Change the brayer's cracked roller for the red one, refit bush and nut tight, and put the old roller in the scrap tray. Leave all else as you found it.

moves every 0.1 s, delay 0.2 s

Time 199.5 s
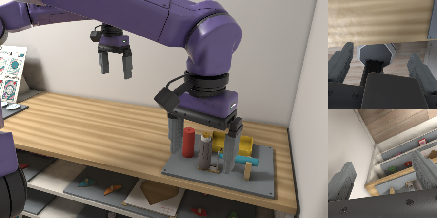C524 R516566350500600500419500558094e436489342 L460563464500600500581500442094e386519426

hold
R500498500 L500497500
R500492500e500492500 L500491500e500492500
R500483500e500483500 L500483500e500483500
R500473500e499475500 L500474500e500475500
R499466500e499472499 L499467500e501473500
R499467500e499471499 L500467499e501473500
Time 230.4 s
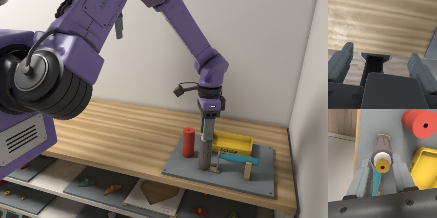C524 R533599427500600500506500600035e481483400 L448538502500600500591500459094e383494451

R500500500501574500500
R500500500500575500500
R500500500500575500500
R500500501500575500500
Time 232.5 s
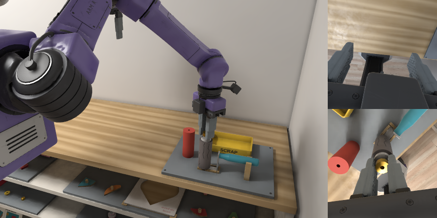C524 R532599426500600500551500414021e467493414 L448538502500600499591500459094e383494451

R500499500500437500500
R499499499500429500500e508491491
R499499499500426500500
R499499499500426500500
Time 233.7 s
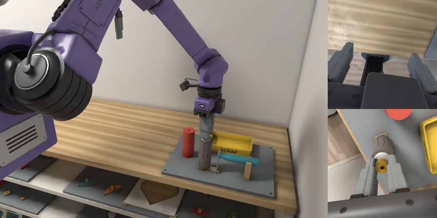C524 R533599426500600500544499590021e477485405 L448538502500600499591500459094e383494451

R499499500500426501500
R499499500500426500500
R499499500500426500500
R500499500500425500500
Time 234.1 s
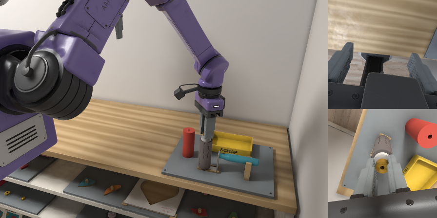C524 R533599427500600500463500593021e483482398 L448538502500600499591500459094e383494451

R500499500500425500500e521498478
R500499500500426500500
R500499500500426500500
R499499500500426500500
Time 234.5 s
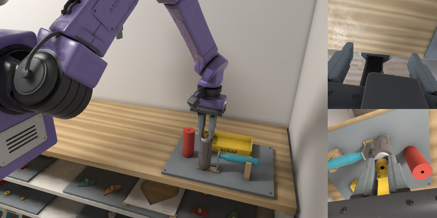C524 R532599427500600500406500535021e490481390 L448538502500600499591500459094e383494451

R499499500500426500500
R499499500500426500500
R500499500500426500500
R500499500500426500500
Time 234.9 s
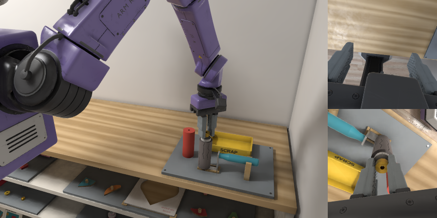C524 R531599427500600500411500454021e498481383 L448538502500600499591500459094e383493451

R500499499500426500500
R499499499500426500500
R499499499500426500500
R499499500500426500500
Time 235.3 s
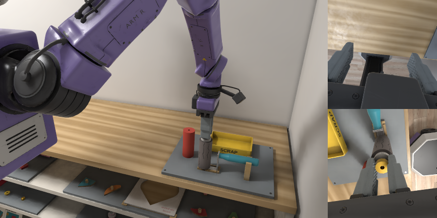C524 R531599426501600500474500403021e505485373 L448538502500600499591500459094e383493451

R500499500500426500500
R500498501500430500500
R500497501500449500500
hold
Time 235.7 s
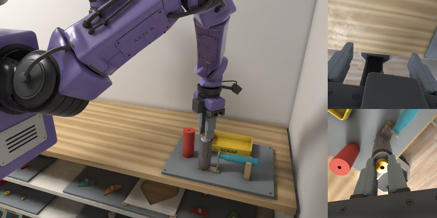C524 R532599425501600500554500416021e513491364 L448538502500600500591500459094e383493451

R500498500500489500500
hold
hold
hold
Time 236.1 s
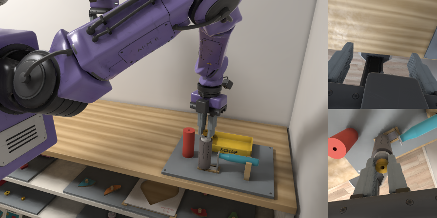C524 R532598426501600500579500439021e516495360 L448538502500600500591500459094e383493451

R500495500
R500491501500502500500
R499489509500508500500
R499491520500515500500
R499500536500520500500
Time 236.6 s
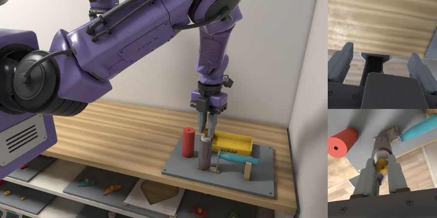C524 R532597426500600500579500439021e516495359 L448538502500600500591500459094e383493451

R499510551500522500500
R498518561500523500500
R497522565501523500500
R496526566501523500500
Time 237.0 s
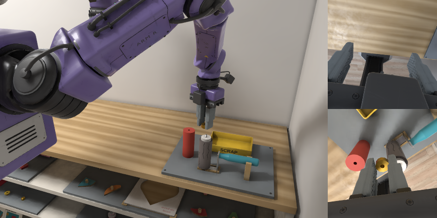C524 R532597437500600499564499423021e514494369 L448538502500600500591500459094e383493450

R496530564501523500500
R496538558501524499500
R497546550501524499500
R498553538501524499500
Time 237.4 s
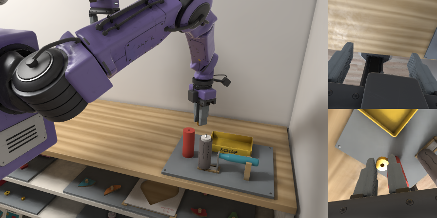C524 R531605458500600499542499409021e510502391 L448538502500600500591500459094e383493450

R499555526502523499500
R499547514502523500500
R500534506501522499500
R501521502501517500500
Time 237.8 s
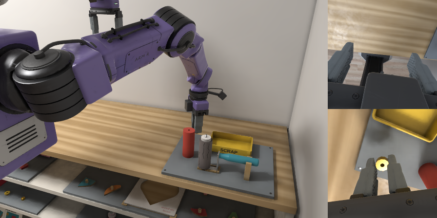C524 R530622470500600499517499402021e504519406 L448538503500600500591500459094e383493450

R501512500500510499521
R500508500
hold
hold
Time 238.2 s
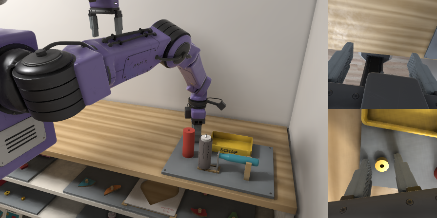C524 R530629471500600500499500400042e502526409 L448538502500600500591500459094e383493451

hold
hold
hold
R501486500500501500500
R501471500500504500500
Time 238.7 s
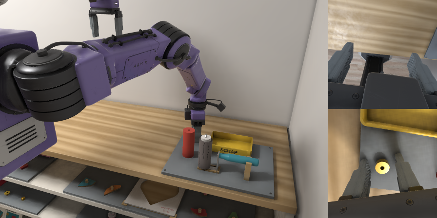C524 R530630471501600500499500400042e502527409 L448538502500600500591500459094e383493451

R500451497500505500500
R499440491500506500520
R500436479500506500500
R501438467500507501500
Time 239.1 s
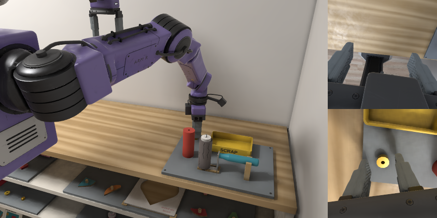C524 R530623471501600500496500400042e502521408 L448538502500600499591500459094e383493451

R502448453500507501500
R502458442499507501500
R501468434499506501500
R500475431499506501500e505461443
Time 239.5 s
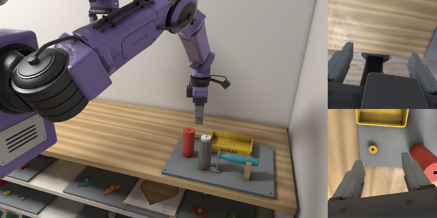C524 R531603463501600501489501401062e504502398 L448538502500600499591500459094e383494451

R500484428499506501500e503468443
R500494430499506501500e502476447
R500508443499506500500e502487464
R500519461499506500500
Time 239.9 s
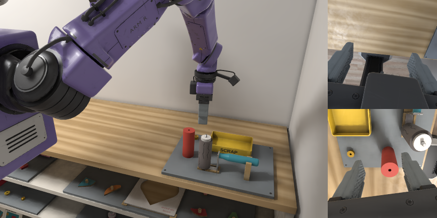C524 R531593442501600501482501402062e506488380 L448538502500600499591500459094e383494451

R500519479
hold
hold
hold
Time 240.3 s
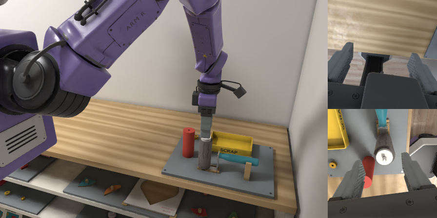C524 R531597427501600501476501403062e506485371 L448538502500600500591500459094e383494451

hold
hold
R500516500
R500530501
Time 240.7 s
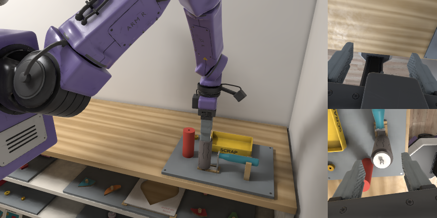C524 R531598426501600500475500403062e507485371 L448538502500600500591500459094e383494451

R500536500
R500529500
R500518500
hold
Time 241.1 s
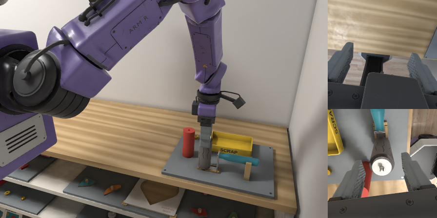C524 R531605426501600500475500403062e508489374 L448538502500600500591500459094e383494450

R499502500
R499500500500500500460
R499500500500500500460
R500500500500500500460
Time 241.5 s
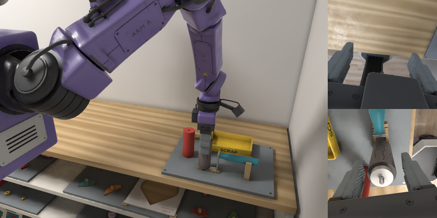C524 R531610426501600500475500403062e510491376 L448538502500600500591500459094e383494451

R500500500500500500490
R500500500500500500490
R500500500500500500490
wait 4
R500492500
R500483500
R499466500
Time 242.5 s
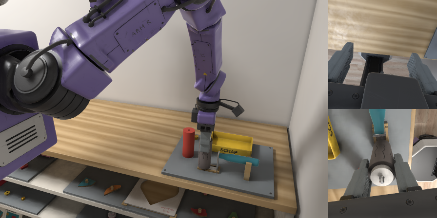C524 R531610426500600500475500403039e510491376 L448538502500600500591500459094e383494451

R499452500
R499440499
R499435499
R499440499
